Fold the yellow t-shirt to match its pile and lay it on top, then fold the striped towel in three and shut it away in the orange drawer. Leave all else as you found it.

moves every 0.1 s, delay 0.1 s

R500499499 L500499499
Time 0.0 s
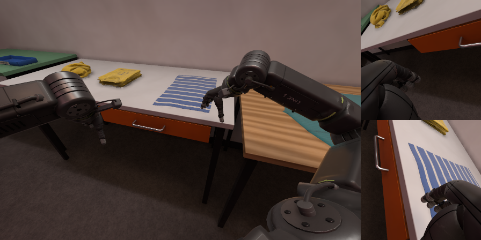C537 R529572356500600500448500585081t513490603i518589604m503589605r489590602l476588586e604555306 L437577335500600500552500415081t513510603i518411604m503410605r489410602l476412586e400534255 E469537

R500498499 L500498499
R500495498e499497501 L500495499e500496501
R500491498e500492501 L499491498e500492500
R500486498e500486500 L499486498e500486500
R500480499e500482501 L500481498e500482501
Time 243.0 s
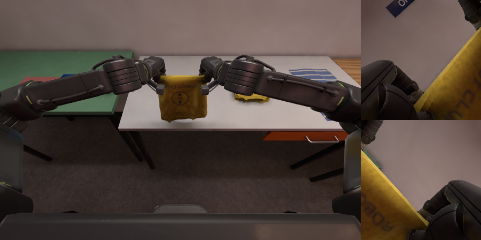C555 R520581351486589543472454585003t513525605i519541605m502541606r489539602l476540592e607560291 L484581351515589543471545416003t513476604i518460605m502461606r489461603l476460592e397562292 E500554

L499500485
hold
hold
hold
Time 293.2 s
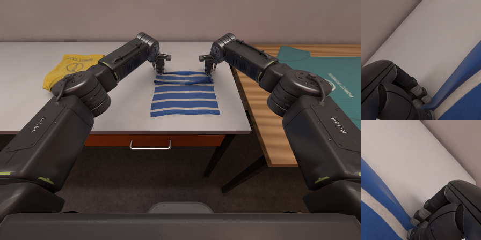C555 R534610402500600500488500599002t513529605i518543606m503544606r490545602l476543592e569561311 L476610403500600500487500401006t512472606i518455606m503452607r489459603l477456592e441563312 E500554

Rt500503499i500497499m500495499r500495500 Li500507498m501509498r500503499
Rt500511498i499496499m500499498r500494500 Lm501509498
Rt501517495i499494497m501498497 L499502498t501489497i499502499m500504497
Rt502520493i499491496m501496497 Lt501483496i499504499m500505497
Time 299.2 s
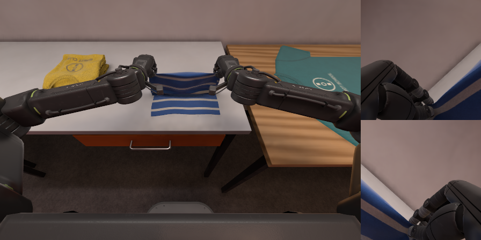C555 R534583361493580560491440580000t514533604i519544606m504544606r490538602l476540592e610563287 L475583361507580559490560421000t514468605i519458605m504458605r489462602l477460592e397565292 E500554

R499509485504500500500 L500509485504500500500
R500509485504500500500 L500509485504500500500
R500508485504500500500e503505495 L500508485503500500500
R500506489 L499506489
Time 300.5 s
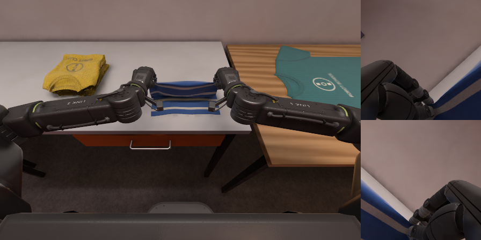C555 R534587355493576564491435576000t514533604i519544606m504544606r490538602l476540592e612565285 L475587355508577564490564424000t514468605i519458605m504458605r489462602l477460592e395568289 E500554

hold
R500503494501500501500 L499503494502500499500
R501508489503500501500 L499507489503500499500
R501511485504500501500 L499511485504500499500
R501512484504500500500 L499512484504500500500
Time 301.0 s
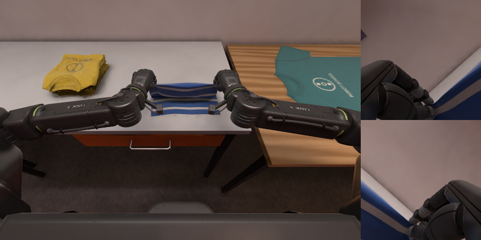C555 R534589352492575566492433574000t514533604i519544606m504544606r490538602l476540592e612567283 L475589352508575566491566426000t514468605i519458606m504458605r489462602l477460592e395570288 E500554

R501513485504500500500 L498512485504500500500
R501513486504500500500 L498513486504500500500
R501513487504500500500 L498513487504500499500
R501513487504500500500 L499513487504500499500
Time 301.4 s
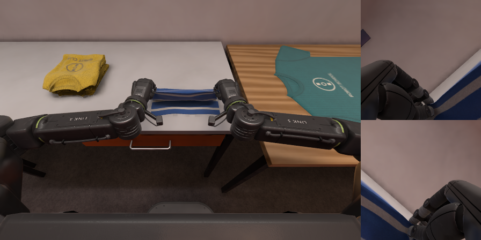C555 R534593347492571570492430571000t514533604i519544606m504544606r490538602l476540592e613571281 L475593348509571569491570429000t514468605i520457606m504458605r489462602l477460592e394574285 E500554

R501513488 L499513488
R500513489503500501500 L499514489503500500500
R500513489 L499514489
R500513490502500500500 L500514489502500500500e500516491
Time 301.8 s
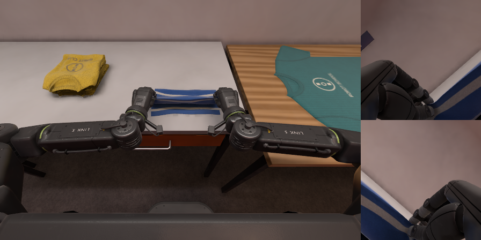C555 R534598344491569572493427568000t514533604i519544606m504544606r490538602l476540592e613575279 L475598344509569572491573432000t514468605i520457606m504458605r489462602l477460592e393578283 E500554

R501514490502500500500 L500514490502500500500e500518489
R501514491502500500500 L500514490502500500500e501518489
R501514491502500500500 L500514491502500500500e500515489
R501514492502500500500e499513492 L499513491502500500500e501514489
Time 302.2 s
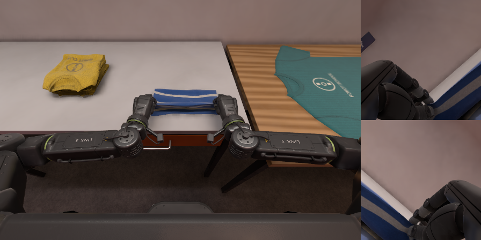C555 R534603341491567574492426567000t514533604i519544606m504544606r490538602l476540592e614578277 L475603341509567574491574434000t514468605i520457606m504458605r489462602l477460592e394584279 E500554

R501510494 L499509494
hold
hold
hold
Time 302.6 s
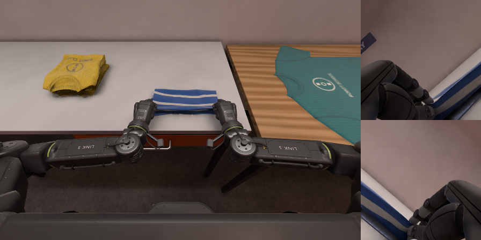C555 R534605339491566575493425566000t514533604i519544606m504544606r490538602l476540592e613580275 L475606339509566574491575434000t514468605i520457606m504458605r489462602l477460592e394587277 E500554

hold
R501499498 L499500498
R500500496499500500500e500503497 L499500497499500500500e500504497
R500500495498500499500e501505495 L499501496498500500500e500506495
R500500495497500499500e501506495 L500501495497500500500e500506494
R501500497
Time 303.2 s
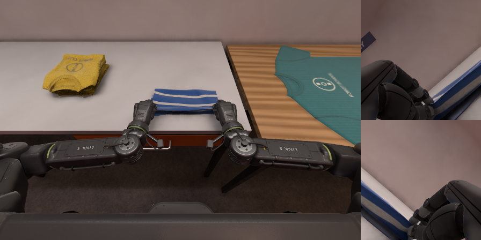C555 R534606338491567574492426567000t514533604i519544606m504544606r490538602l476540592e614582274 L475606338510567573491574433000t514468605i520457606m504458605r489462602l477460592e393588276 E500554

R501500498
hold
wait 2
Rt500508496i498496498m500501498r499506501l499505501 Lt500492496i498503498m499499499r500494501l498495501
Rt499495499i499508500m500511499r499514501l498514501 Lt499505499i498491500m499488500r499487501l498487501
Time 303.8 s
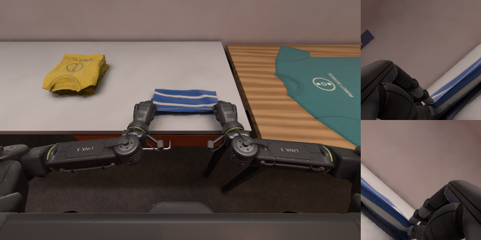C555 R535606337491568573492427568000t514533604i519544606m504544606r490538602l476540592e614582273 L475606338510568572491573432000t514468605i520457606m504458605r489462602l476460592e393589275 E500554

Rt499485500i499517500m500516499r499521500l500522500 Lt499514500i499483500m499485500r500479501l500476500
Rt499483501i500517499m500516500r500515500l501517499 Lt499517501i499482500m500483500r500482500l501482499
Rm500509501r501508499 Lt500512501r501489499l502490499
Rt500495500i500504499r501506499l501504499 Li500495500r501495499l502497499
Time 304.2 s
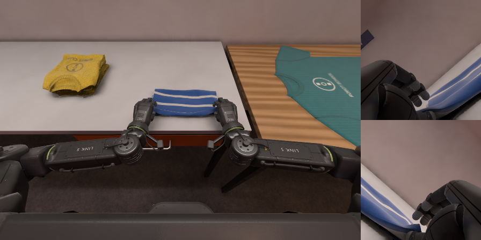C555 R535606338492568573492427568027t513520604i518560605m504560605r489557603l476561592e614582273 L475606338509568572491573432027t513480604i518441606m503442605r489441603l476438592e393589275 E500554

Ri500501500m500501500
Rr500503500
Ll500499500
hold
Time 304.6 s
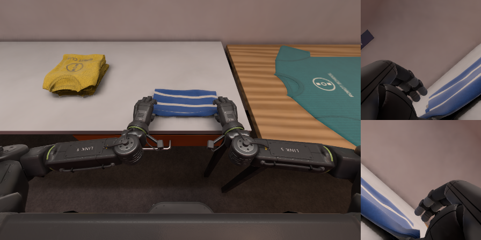C555 R535606338492568573492427568032t513517604i518562605m504562605r489562602l476563592e614582273 L475606338510568572491573432033t513483605i518438606m503438605r490438602l477436592e393589275 E500554

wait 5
R501499496 L498499496
R502499493499500500500e502502494 L496498494499500500500e497503493
R503499491e503503491 L495498492e497504490
R504499491498500500500e503503491 L495499491e497504489
R504499492 L496499491499500501500e497504491
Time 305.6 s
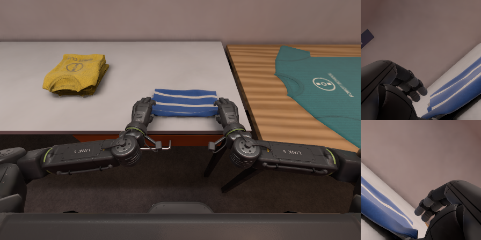C555 R536606335491569572492428569032t513517604i518562605m504562605r489562602l476563592e615583271 L474606336510569572491572431033t513483605i518438606m503438605r490438602l477436592e392590272 E500554

R505499492 L496499492498500501500e497504491
R505499492499500500500 L496499492e497504491
R504498492498500500500 L496499492e497503491
R503498494 L497499494499500500500
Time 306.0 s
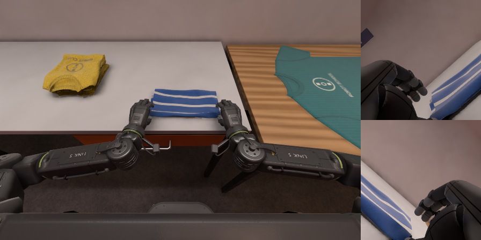C555 R537605333491571570492429570032t513517604i518562605m504562605r489562602l476563592e617582268 L472606333509571570491571430033t513483605i518438606m503438605r490438602l477436592e391591269 E500554

R501499496
hold
hold
hold
B499500500
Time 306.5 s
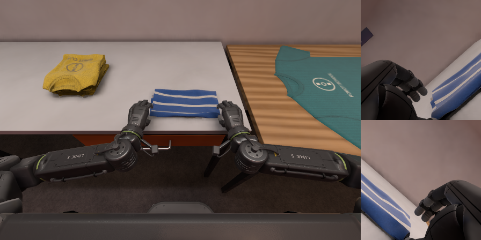C555 R538605332491571570492430571032t513517604i518562605m504562605r489562602l476563592e617581268 L472606332509571570491570429033t513483605i518438606m503438605r490438602l477436592e391591269 E500554

B491501500
R500499499 B477502500
B462504500
L499497494 B451505500
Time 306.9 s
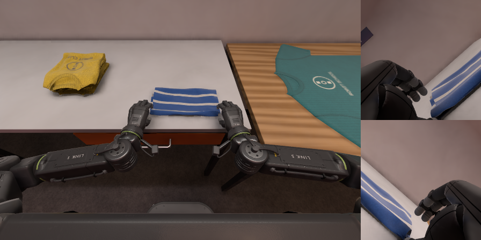C555 R538606331491571569492430571032t513517604i518562605m504562605r489562602l476563592e617581263 L472606331509571569491570429033t513483605i518438606m503438605r490438602l477436592e390591264 E500554

B445506500
B446506500
B453505500
B465504501
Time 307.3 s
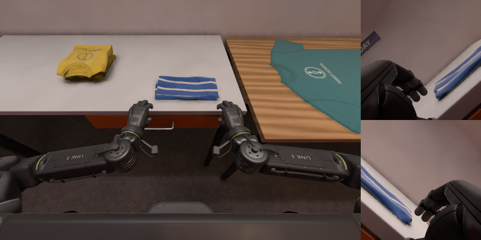C554 R538605332492571570492429570032t513517604i518562605m504562605r489562602l476563592e617581267 L472605332509571570491571430033t513483605i518438606m503438605r490438602l477436592e390591267 E500554

B481502501
hold
hold
hold
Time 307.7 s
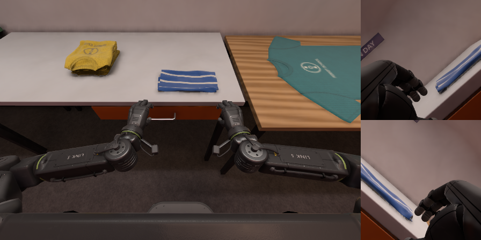C555 R538605332492571570492430571032t513517604i518562605m504562605r489562602l476563592e617581269 L472605333509571570491570430033t513483605i518438606m503438605r490438602l477436592e391591269 E500554

hold
hold
hold
hold
